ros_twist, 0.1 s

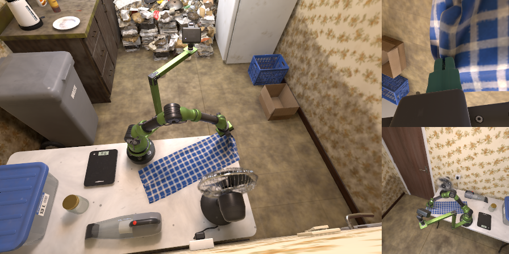R 363 421 804, 19 38 -91, -40 -81 -42, 2. Camera 534 -223 1819, -32 44 -84, 78 62 3

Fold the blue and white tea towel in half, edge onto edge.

twist: {linear: {x: -0.014, y: -0.011, z: -0.006}, angular: {x: 1.01, y: -0.50, z: -0.01}}
gripper: {position: 0.000}
